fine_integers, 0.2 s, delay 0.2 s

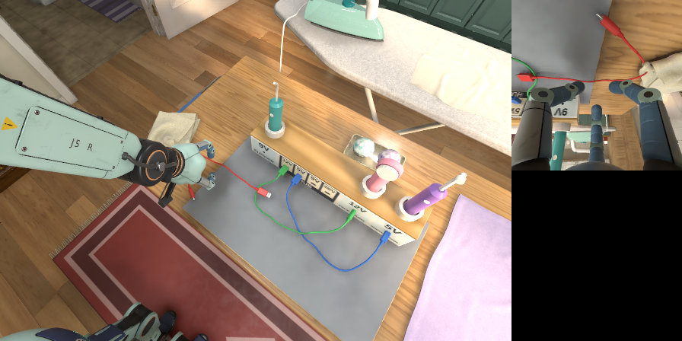R 550 11 93, 47 3 -88, 42 87 26, 42, tips 0 -29 146, 25 15 146, -24 14 146. Base. Camera 364 -270 661, 37 25 -89, 51 -86 -3
54985,1089,9296,6676,25806,2118,4177,0,-2923,14626,2527,1470,14586,-2445,1404,14615,0,0,0

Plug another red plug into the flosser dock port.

54656,1393,9340,9309,24363,3017,4214,0,-2939,14663,2521,1441,14684,-2520,1435,14657,4,8,2
